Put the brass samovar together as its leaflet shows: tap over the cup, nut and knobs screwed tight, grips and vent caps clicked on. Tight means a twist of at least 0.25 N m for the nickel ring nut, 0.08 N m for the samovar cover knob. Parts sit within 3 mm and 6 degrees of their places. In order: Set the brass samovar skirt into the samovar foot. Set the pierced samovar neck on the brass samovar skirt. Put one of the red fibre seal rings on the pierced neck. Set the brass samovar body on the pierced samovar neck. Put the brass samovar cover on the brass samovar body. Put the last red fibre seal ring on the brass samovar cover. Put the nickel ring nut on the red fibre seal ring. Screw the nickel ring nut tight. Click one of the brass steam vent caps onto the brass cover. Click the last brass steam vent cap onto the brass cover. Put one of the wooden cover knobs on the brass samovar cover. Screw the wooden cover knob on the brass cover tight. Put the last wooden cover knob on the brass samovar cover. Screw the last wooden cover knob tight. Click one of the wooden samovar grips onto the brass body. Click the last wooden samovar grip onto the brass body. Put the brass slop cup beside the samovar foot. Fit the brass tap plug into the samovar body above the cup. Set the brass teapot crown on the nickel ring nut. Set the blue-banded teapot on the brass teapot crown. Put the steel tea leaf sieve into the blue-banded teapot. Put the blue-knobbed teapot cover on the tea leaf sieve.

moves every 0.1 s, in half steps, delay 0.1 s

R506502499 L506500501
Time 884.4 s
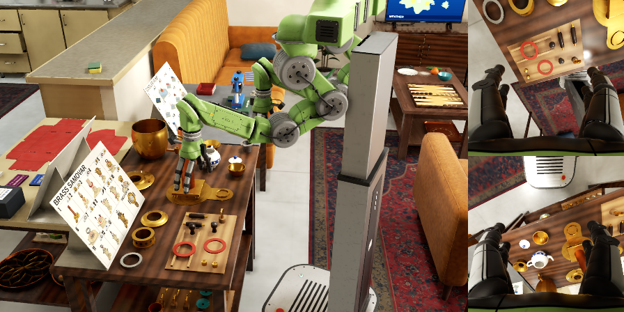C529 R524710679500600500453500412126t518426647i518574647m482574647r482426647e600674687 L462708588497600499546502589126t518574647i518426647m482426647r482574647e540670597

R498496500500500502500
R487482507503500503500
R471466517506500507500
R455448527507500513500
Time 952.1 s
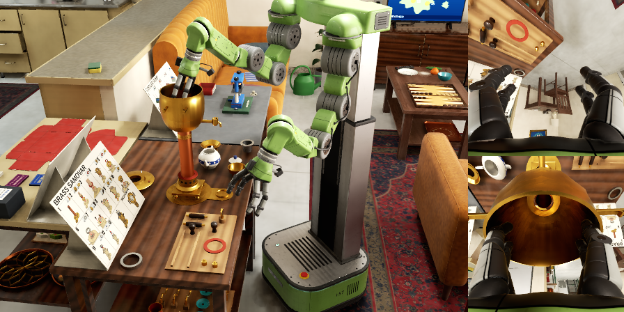C529 R447666666468595502487498401109t518441648i518566651m482563651r482431648e517648714 L503713562454585475548500412110t518563647i518437647m482437647r482562647e573700632

R511518501t505436449
R509532500t505437449m500566440e477522493
R508550502t505434451e483528499
R508566502t505435449m500566440e483544499 Le481488493
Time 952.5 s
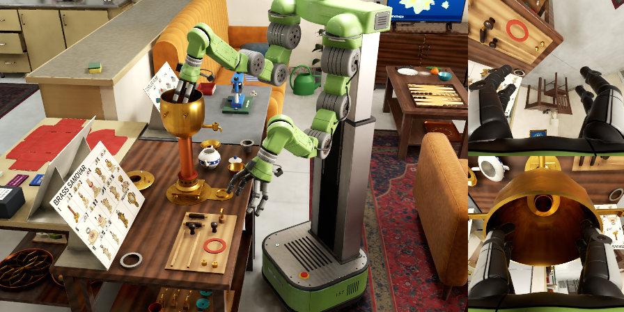C529 R448674666468595502487498401112t519438649i518566651m482563651r482431648e517654715 L504713562454585475548500412110t518563647i518437647m482437647r482562647e573701632

R508572502t504439448
R508574502t504438449m500566440
R508574502t504434451m500566440
R508574502t504435449
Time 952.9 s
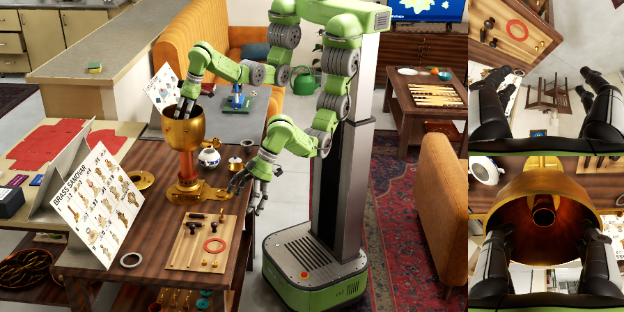C529 R447691666468595503487498401111t519438649i518565651m482563651r482431648e519667717 L503713562454585475548500412110t518563647i518437647m482437647r482562647e574700632

R508574502t504439448
R508570502t504438449
R508566502t504434451
R508554502t504435449
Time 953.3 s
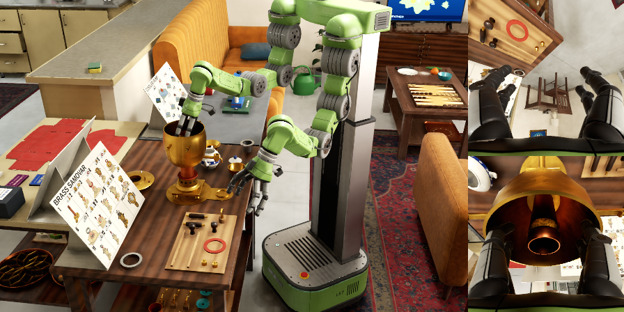C529 R448708666468595503487498401111t519438649i518565651m482563651r482431648e520679719 L503713562454585475548500412110t518563647i518437647m482437647r482562647e574700632

R506538501t504439448
R506522501t503438449
R508514502t503434451
R508506502t503435450
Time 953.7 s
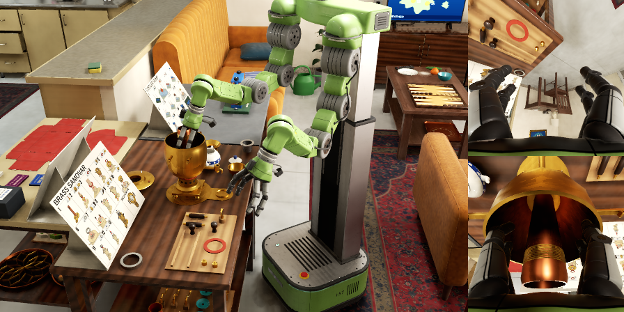C529 R448718666468595503487498401111t519438649i518566651m482563651r482431648e521683720 L503713562454585475548500412110t518563647i518437647m482437647r482562647e574700632

Rt503439448
Rt503440448
Rt503438449
Rt503434451
Rt503435450
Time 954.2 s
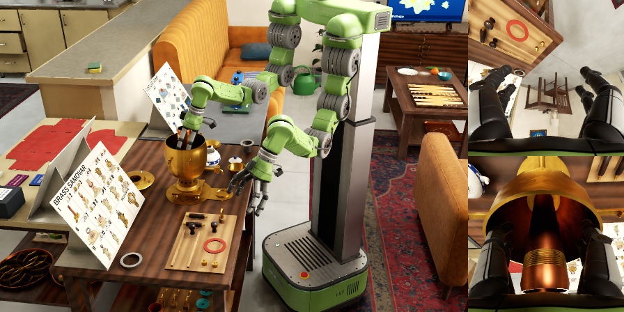C529 R448718666468595502487498401109t519441648i518565651m482563651r482431648e521683720 L504713562454585475548500412110t518563647i518437647m482437647r482562647e573700632

hold
Rt503441448
Rt503438449
Rt503434451
Rt502435450
hold
Rt501472487i500521488m500524488r500483490
R506498501t500485496i500504495m500506495r500500497
Rt500488498i500499496m500500496r500507498
Rt500501498i500500496m500495497r500511500
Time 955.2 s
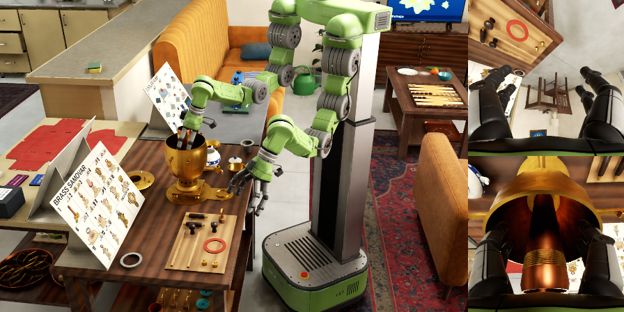C529 R448718666468595503487498401110t519431648i518557649m482562648r482433646e521683720 L504713562454585475548500412110t518563647i518437647m482437647r482562647e573700632

Rt500507498i500498497m500498498r500512500
Rt500510499i500502498m500496500r500506501
R507492499i500500499m500495501r500504501
R507476499t500516502i500475499m500470500r500527500
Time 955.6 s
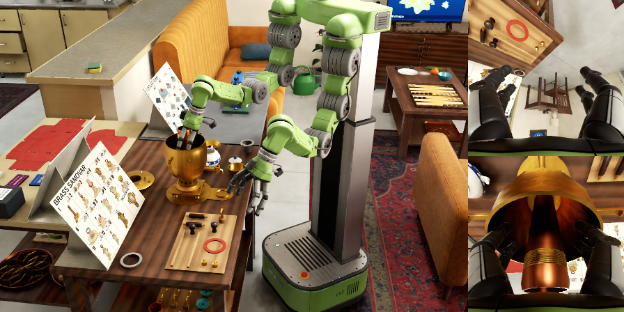C529 R448717666468595503487498401097t519441647i518554647m482557647r482443647e521683720 L504713562454585475548500412110t518563647i518437647m482437647r482562647e573700632

R504456500t500531499i500453492m500451492r500549492
R504436502t500497499i500507499m500506499r500495499
R505422503t500489498e472442485 Le482494492
R506416501i500532500m500531500r500471499 L504500500
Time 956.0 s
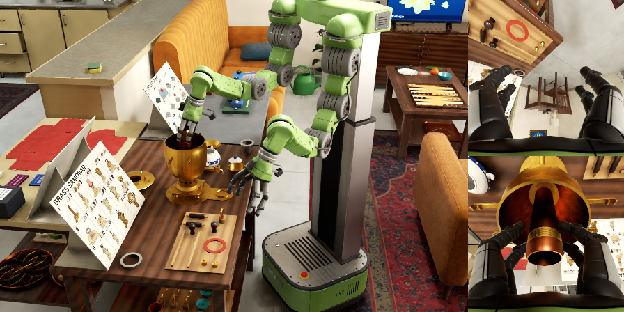C529 R448704666468595502487498401079t519448648i518544647m482544647r482455648e520675718 L503713562454585475548500412110t518563647i518437647m482437647r482562647e573700632

R506430501t500496499i500513499m500513499r500488499
R506454501i500503500m500503500r500497500
R506472501
Rr500502500
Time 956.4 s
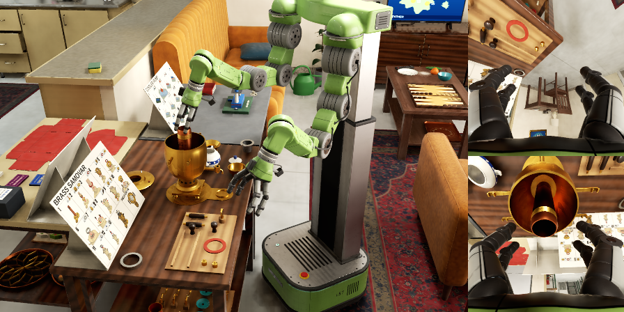C529 R448693666468595502487498401095t519445647i518556647m482556647r482443647e519667717 L504713562454585475548500412110t518563647i518437647m482437647r482562647e573700632

hold
hold
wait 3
R504500500
hold
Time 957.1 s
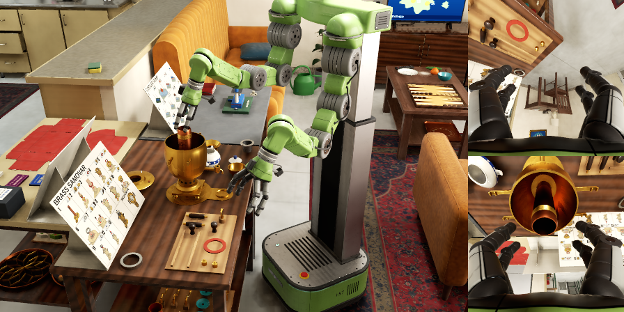C529 R448693666468595503487498401095t519445647i518555647m482556647r482445647e518667717 L504713562454585475548500412110t518563647i518437647m482437647r482562647e573700632

R507500499
hold
R506500501
hold
Rt500498500i500502500m500501500r500498500
Rt500493501i500507501m500507501r500493501
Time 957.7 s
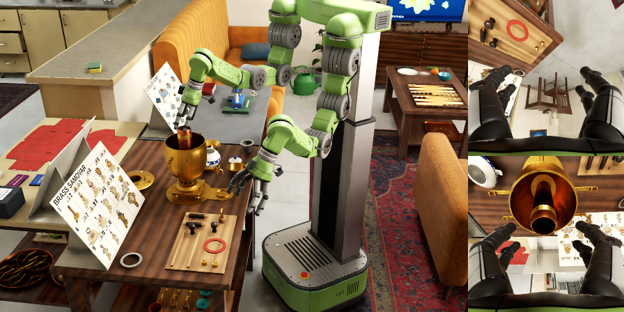C529 R448693666468595503487498401096t519444647i518556647m482556647r482445647e518667717 L504713562454585475548500412110t518563647i518437647m482437647r482562647e573700632

Rt500488501i500513501m500513501r500486501
Rt500489501i500515500m500515500r500485500
Rt500489499i500511499m500511499r500489499
hold
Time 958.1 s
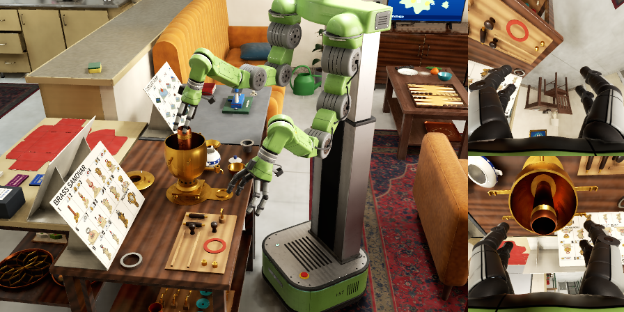C529 R448693666468595503487498401126t519430647i518572647m482572647r482428647e518667717 L504713562454585475548500412110t518563647i518437647m482437647r482562647e573700632

hold
hold
hold
Lt500493503i500504502m500504502r500496502
Lt500465508i500517507m500521506r500479506
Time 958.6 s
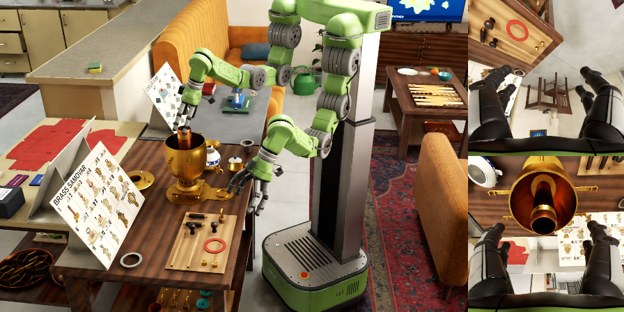C529 R448693666468595503487498401126t519426646i518574647m482574647r482426646e518667717 L504713562454585475548500412109t518562647i518437647m482437647r482562647e573700632

Lt500439504i500532509m500533509r500463509
Lt500422490i500547506m500540507r500455506
Lt500430475i500536503m500534503r500465503
Lt500455476i500521500m500520500
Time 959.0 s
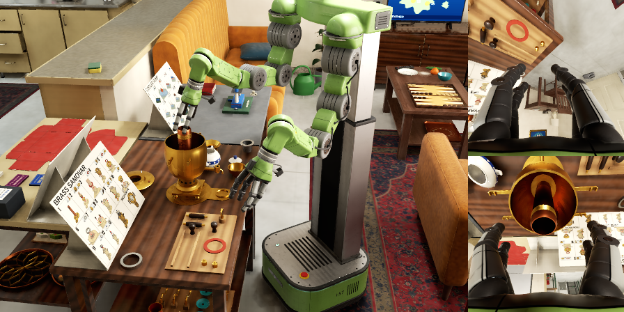C529 R448693666468595503487498401126t519426646i518574647m482574647r482426646e518667717 L504713562454585475548500412000t518489649i518473657m482471657r482525656e573700632

Lt500478485i500512499m500508499r500493499
Lt498489493i500516497m500503498r500497499
Lt493497497i500532486m500507490r500489489
Lt487512503i500528471m500509473r500494472
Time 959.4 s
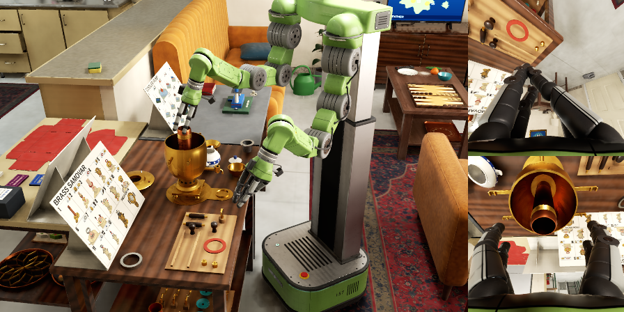C529 R448693666468595503487498401126t519426646i518574647m482574647r482426646e518667717 L504713562454585475548500412000t517476643i518468657m482487655r482511655e573700632

Lt485519503i500519455m500501458r500501461
Lt490517503i500514461m500497463r500507463
Lt496509501m500497478r500504480
Lt498505499i500497492m500497493r500504495
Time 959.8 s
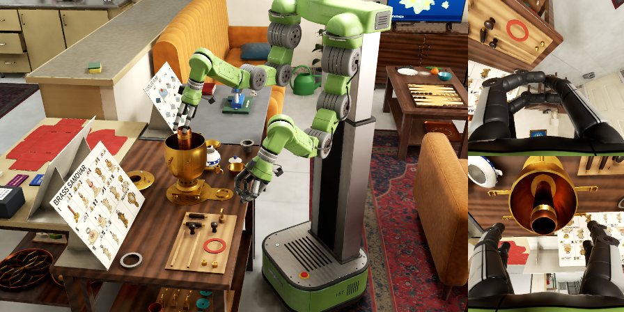C529 R448693666468595503487498401126t519426646i518574647m482574647r482426646e518667717 L504713562454585475548500412000t502495647i518491614m482491613r482508613e573700632

Lt499504499m500498498r500502497
Rt500502500i500499500m500499500r500502500 Lt499503500i500499497m500499499r500502497
R496504509t500508500i500493500m500493500r500507500 Li500500498
R480506519500502500500t500513500i500488500m500488500r500512500
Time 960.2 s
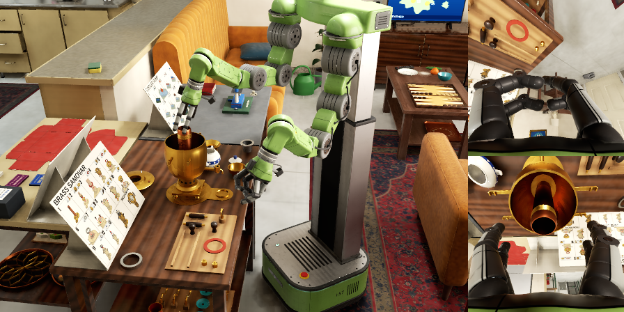C529 R448693666468595502487498401126t519428647i518573647m482573647r482428647e518667717 L504713562454585475548500412000t500500647i518489609m482489609r482511609e573700632

R454510536499506497500t500511500i500489500m500489500r500512500
R432516552499508497500t500508500i500489500m500490500r500511500
R416526562501510498500t500505500i500489500m500489500r500511500
R411536567501510498500t500504500i500489500m500489500r500512500
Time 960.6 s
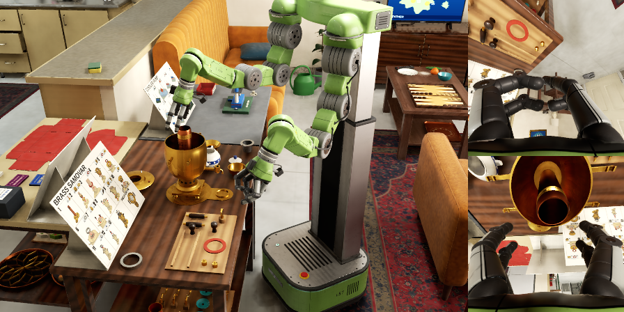C529 R435696674470595504483498402101t519442647i518558647m482559647r482443647e509667719 L504713562454585475548500412000t500500647i518489608m482489609r482511609e573700632

R414546566501510498500t500505500i500489500m500490500r500510500
R418554563500512500500t500507500i500496500m500496500r500505500
R423562561498512499500t500508500i500496500m500496500r500503500
R429568557498510499500t500498500r500503500
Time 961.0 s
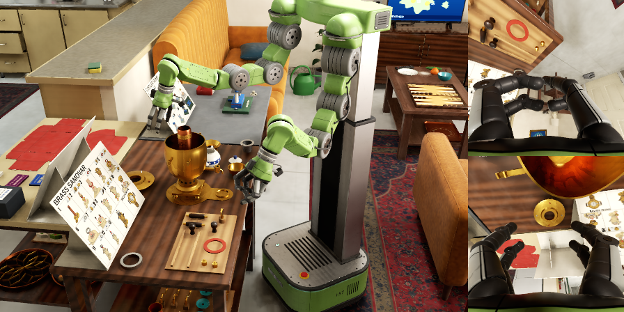C529 R414706688473596507474500403083t519449647i518548647m482549647r482453647e497669723 L504713562454585475548500412000t500500647i518489608m482489609r482511609e573700632

R440562549500508500500t500508500i500480498m500480498r500520498
R455552541500508500500t500501500i500499500m500498500r500501500
R473538529t500504500m500503500r500495500
R488524521499502502500
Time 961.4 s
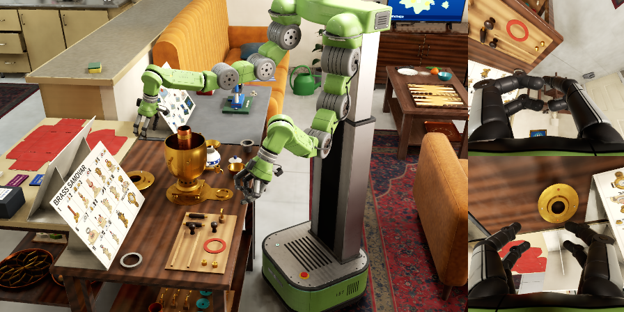C529 R400719697476597509468501405070t519453647i518539647m482540647r482461647e489667726 L503713562454585475548500412000t500500647i518489608m482489609r482511609e573700632

R499510511r500496500
hold
hold
hold
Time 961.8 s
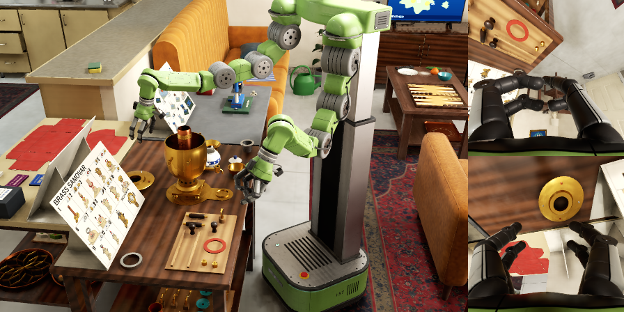C529 R398722699476597508467500405075t519454647i518545647m482545647r482455647e488667726 L504713562454585475548500412000t500500647i518489608m482489609r482511609e573700632

hold
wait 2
R510498502
hold
hold
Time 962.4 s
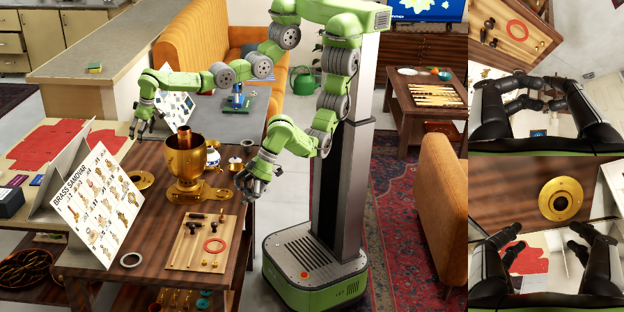C529 R398721699475597508468500405075t519454647i518545647m482545647r482455647e487667726 L504713562454585475548500412000t500500647i518489608m482489609r482511609e573700632

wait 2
R512498508502502501500
R512498512 B501500502
R510500516 B501500504
R509500519500502500500 B500500506
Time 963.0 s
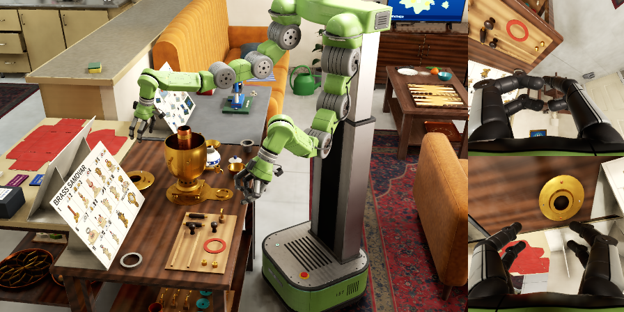C529 R398721699475596509467500406075t519454647i518545647m482545647r482455647e487668726 L504713561454585475548500412000t500500647i518489608m482489609r482511609e574700632

R509498522 B500501507
R511498528500502500500 B500501509
R510500529502504501500 B501501510
R508500533502506501500 B501500512
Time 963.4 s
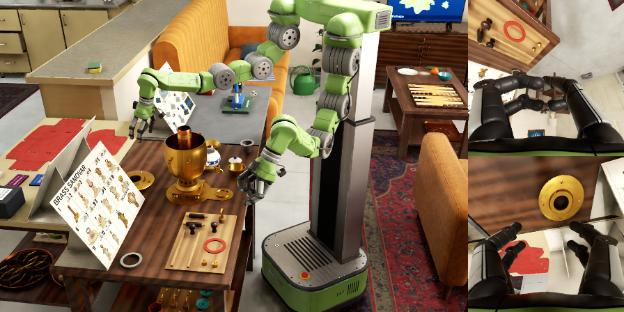C529 R398721699475597508467500405075t519454647i518545647m482545647r482455647e487669726 L508713559455585474550500413000t500500647i518489608m482489609r482511609e576700631

R506500537500506500500 B501500513
R504500540500504500500 B501500513
R506500544502506501500 B501501514
R507500545502506501500 B502501515
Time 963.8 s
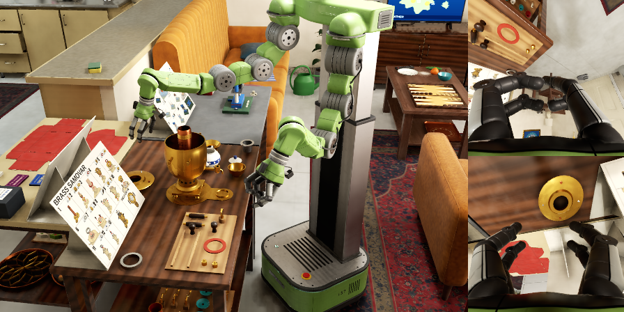C529 R398721699475597508467500406075t519454647i518545647m482545647r482455647e487671725 L514713556456585472554500416000t500500647i518489608m482489609r482511609e580700629

R506500547500506500500e481486522 Le484496496 B502500516
R503500550500508500500e482484524 Le484498495 B503500517
R504502556500508500500 B503500518
R503502560502508501500 B503500519
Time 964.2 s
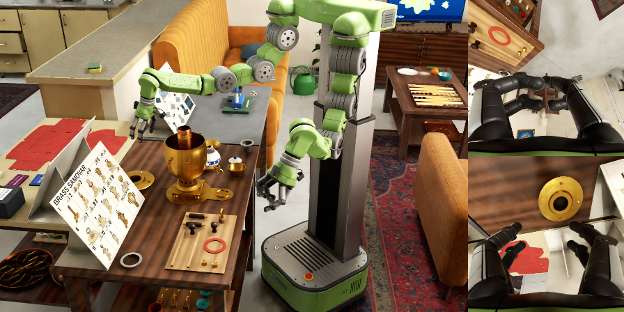C529 R398721698475596508467499406075t519454647i518545647m482545647r482455647e488673724 L524713550457585470558500419000t500500647i518489608m482489609r482511609e584700628

R503500563502508501500 B502500520
R503498564501510498500 B502500521
R505500564501510498500 B502500522
R506498565502508501500 B502501523
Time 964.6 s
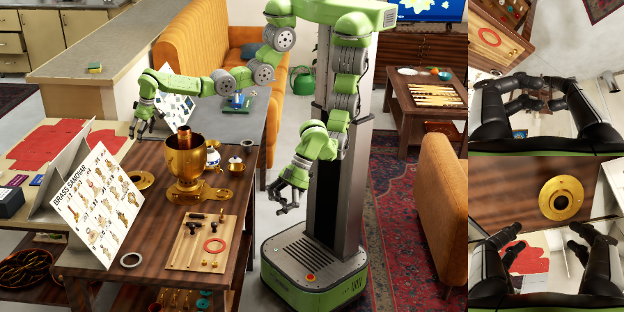C529 R398721699475597508467500406075t519454647i518545647m482545647r482455647e487675723 L533713546459585467563500422000t500500647i518489608m482489609r482511609e590700627

R505502568502508501500 B502501524
R504500568500510500500 B502501524
R501500570500510500500 B501501524
R502500571500510500500 B501501524
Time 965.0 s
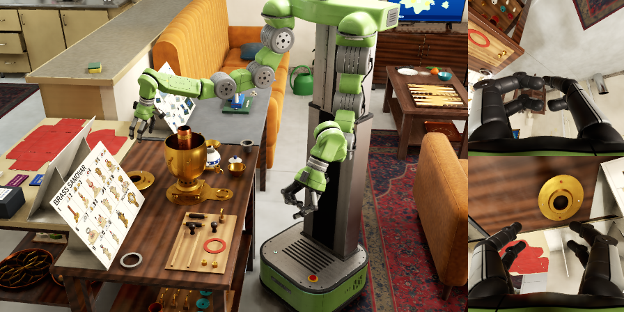C529 R398722699475596508467499406075t519454647i518545647m482545647r482455647e487678721 L546713541462585464569500427000t500500647i518489608m482489609r482511609e596700626

R505498572501510498500 B502501524
R503498572503510500500 B502501525
R502502569501510501500 B501502524
R502500568500510500500 B501502523
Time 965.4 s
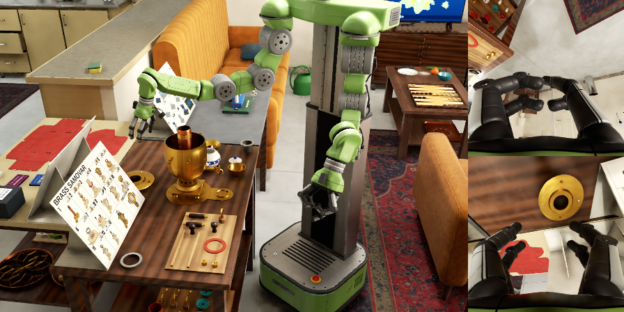C529 R397722699475596508468500405075t519454647i518545647m482545647r482455647e487680718 L559713538465585461574500433000t500500647i518489608m482489609r482511609e603700625

R506498565501510499500 B501502522
R503498561503510500500 B501502523
R504500560501510501500 B501503523
R504498558501508501500 B502502523
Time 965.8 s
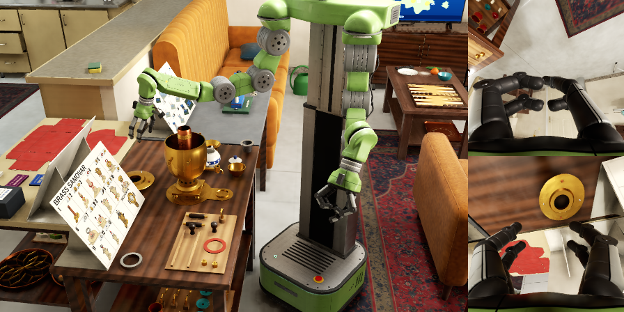C529 R397722700475596508467499406075t519454647i518545647m482545647r482455647e488681716 L572713536468585459579500438000t500500647i518489608m482489609r482511609e610700624

R505498557503508500500 B502501523
R501500557502510499500 B502500523
R500502557500510500500e481490531 Le485504507 B502500521
R502500557500508500500 B502500520
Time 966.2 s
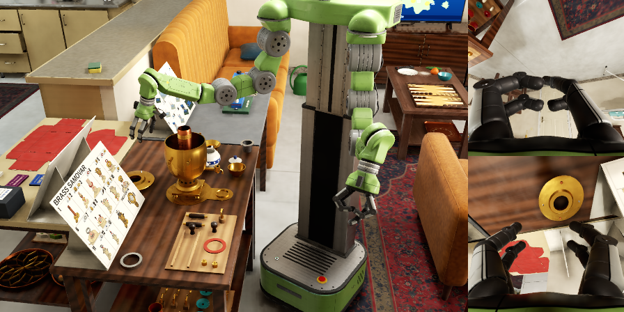C529 R398721699475596508467499406075t519454647i518545647m482545647r482455647e488682713 L585713533470585457583500444000t500500647i518489608m482489609r482511609e616700624

R505500556502506499500 B502500520
R505498554503506500500 B502500519
R505500548500508500500 B501500517
R504500544500508500500 B501500516
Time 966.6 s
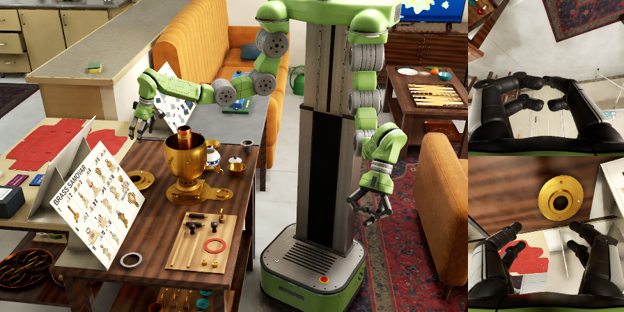C529 R398722699475596509467500405075t519454647i518545647m482545647r482455647e489682711 L595713532473585455586500449000t500500647i518489608m482489609r482511609e621700625

R504500541500506500500 B501501515
R504500538500504500500 B501501513
R504500536501504502500 B501501512
R503498531501504502500 B501500511
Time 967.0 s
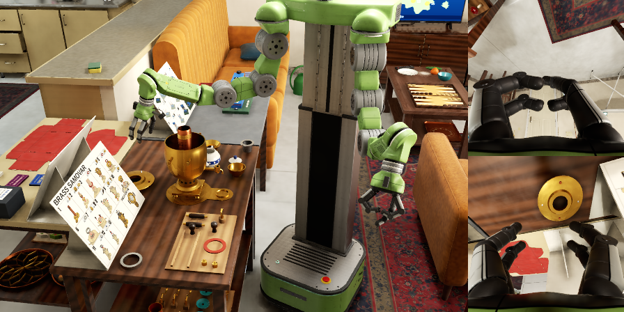C529 R398722699475596508467499405075t519454647i518545647m482545647r482455647e489683710 L603713532475585454588500452000t500500647i518489608m482489609r482511609e624700625

R504500528502504499500 B501500510
R505500523502504499500 B500500508
R504500519 B500501506
R506498515500502500500 B500500505
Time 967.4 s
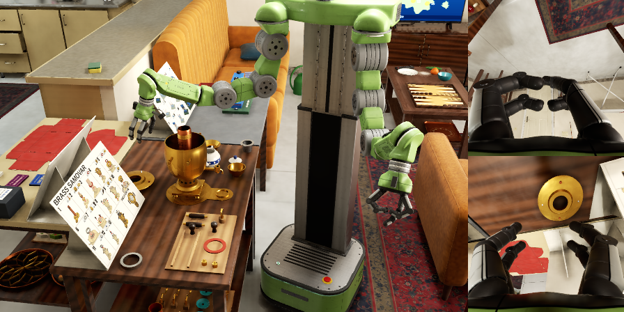C529 R398722698475596509467500406075t519454647i518545647m482545647r482455647e489683709 L608713532476585454589500455000t500500647i518489608m482489609r482511609e627700626

R506498510 B501500504
R506500506
hold
hold
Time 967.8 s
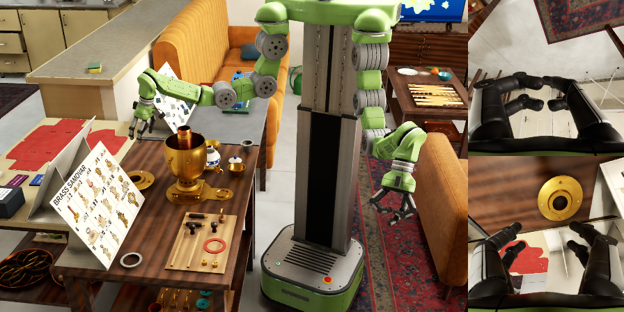C529 R398721698475596508467500405075t519454647i518545647m482545647r482455647e489683709 L610713532477585453590500456000t500500647i518489608m482489609r482511609e627700626

R505500501
hold
hold
hold
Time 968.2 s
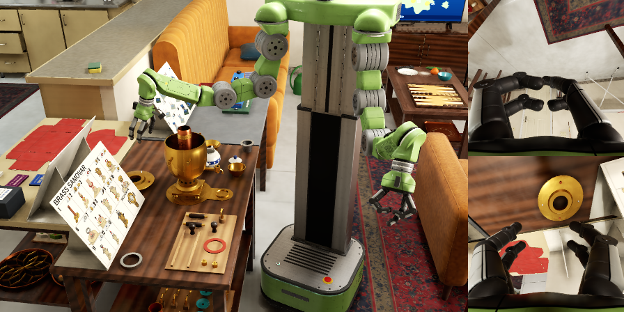C529 R398721698475596508467500405075t519454647i518545647m482545647r482455647e489683709 L610713532477585453590500456000t500500647i518489608m482489609r482511609e627700626

L504502500
R505504501e475500505 L504508500e485508506
R505518501e476514507 L502522499e483522507
R507536500e476530507 L502540499e483538507
R507548500e478540506 L502552499e484546509
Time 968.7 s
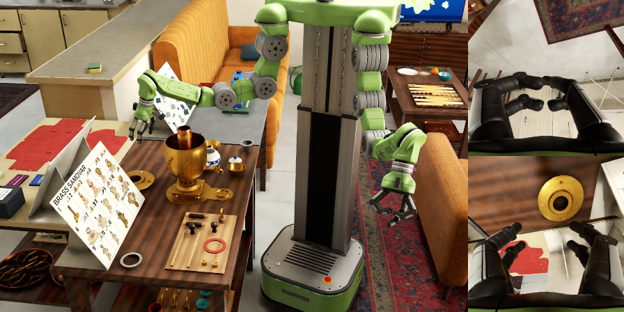C529 R398724699475596508467500405075t519454647i518545647m482545647r482455647e489687709 L610716532477585453590500456000t500500647i518489608m482489609r482511609e627704626

R504554500e478542506 L503558498e485550511
R504550500e478540506 L503554498e484548509
R505544501e478538506 L502546499e485546506
R505536501e475536505 L502538499e484542505
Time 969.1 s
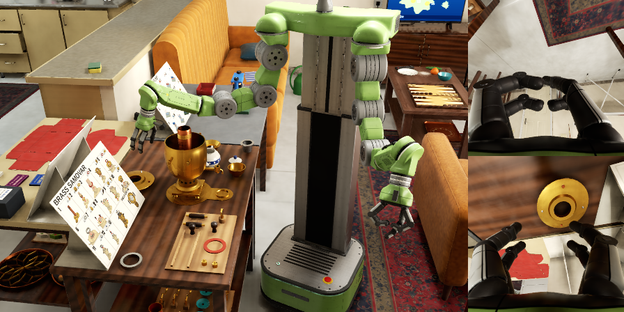C529 R398736698475596509467500405075t519454647i518545647m482545647r482455647e489697709 L610727532477585453590500456000t500500647i518489608m482489609r482511609e627714627

R505526501e475528505 L502528499e485536502
L502514499
hold
hold
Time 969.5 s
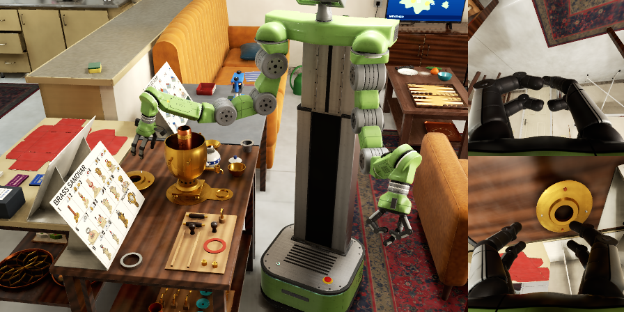C529 R397740698475596509467500405075t519454647i518545647m482545647r482455647e489702709 L610731532477585453590500456000t500500647i518489608m482489609r482511609e627719626

hold
hold
R501516502495502496500
R498532504492502491500
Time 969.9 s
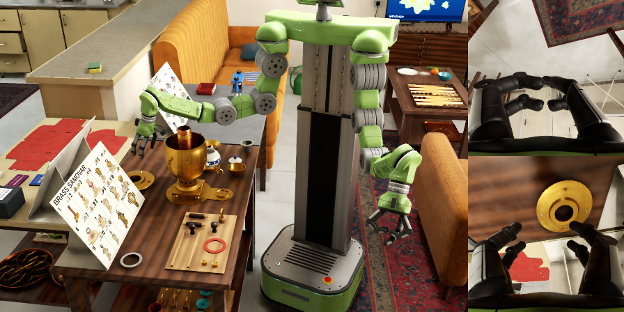C529 R397741698476597507467499406075t519454647i518545647m482545647r482455647e488702709 L610732532477585453590500456000t500500647i518489608m482489609r482511609e627719626

R491548505489504485500
R490562506486506483500
R490566506484506484500
R491564508484504484500
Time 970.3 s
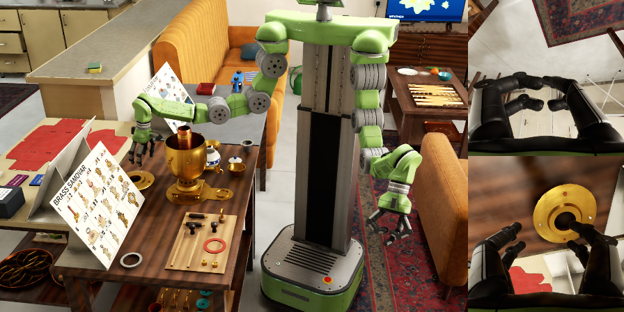C529 R394754699489599499463495407075t519454647i518545647m482545647r482455647e481701711 L610732532477585453590500456000t500500647i518489608m482489609r482511609e627719626

R494556506489502488500
R500548504492502493500
R505542501495502496500
R508538502t500502500i500498500m500497500r500503500
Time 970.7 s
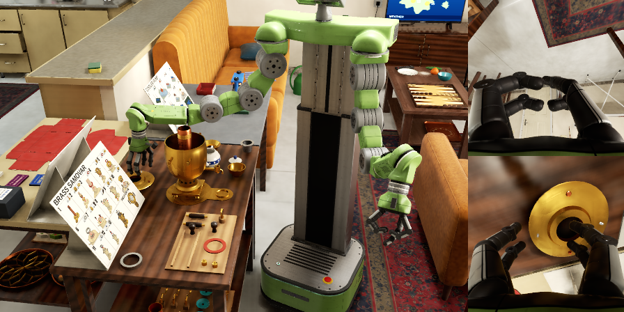C529 R392766699497600493461492408075t519454647i518545647m482545647r482455647e475699712 L610732532477585453590500456000t500500647i518489608m482489609r482511609e627719626

R508530502498500501500t500508500i500492500m500492500r500508500
R508522502t500511500i500489500m500488500r500512500
R510510501t500512500i500488500m500488500r500512500
Ri500488500m500497500r500508500
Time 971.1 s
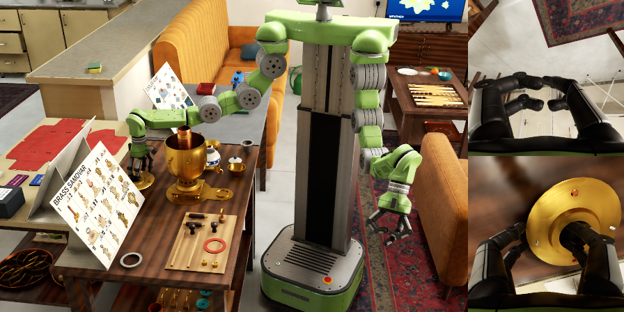C529 R392771699497600492460491409060t519463647i518538647m482538647r482463647e474700713 L610732532477585453590500456000t500500647i518489608m482489609r482511609e627719626

Rt500499500i500488500m500501500r500499500
R512502500t500498499i500491499
Rt500516496i500480495m500478495r500521495
Rt500532490i500464487m500459486r500541486
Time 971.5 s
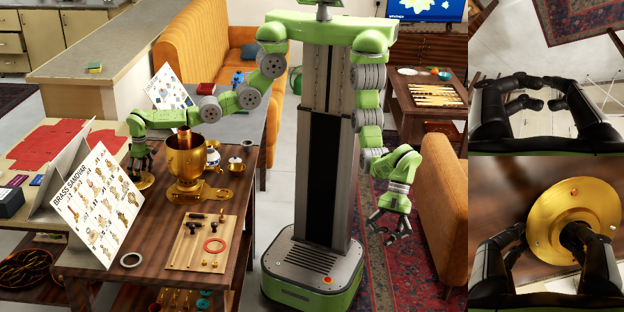C529 R392771699497600492460491409057t519462647i518535647m482537647r482463647e474701713 L610732532477585453590500456000t500500647i518489608m482489609r482511609e627719626

Rt500542484i500451477m500448476r500554475
Rt500540485i500451477r500552476
Rt500538485
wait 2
R510496501 L503498498
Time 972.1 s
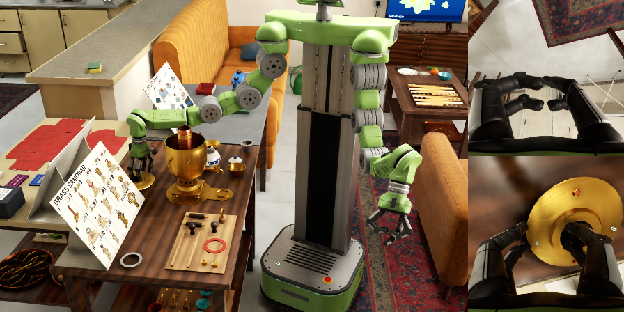C529 R392771699497600492461491408054t519465646i518535647m482535646r482466646e474701713 L610732532477585453590500456000t500500647i518489608m482489609r482511609e627719626

R510484501e473462506 L503486498e485486506
R510464501e472444504 L502470499e486468508
R507446500e472434504 L503456501e485456506
R510438501e473434506 L505452501e484454505
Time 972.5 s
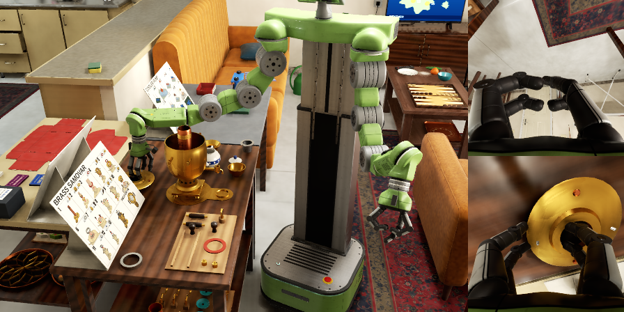C529 R392767699498600492461492408054t519466646i518535647m482535646r482466646e475695713 L610726532477585453590500456000t500500647i518489608m482489609r482511609e627712626

R511438503e473432506 L506452499e484454505
R510444501e472432507 L503456498e484454505
R510452501e472434507 L502460499e483458507
R510462501e469436506 L502470499e483462510
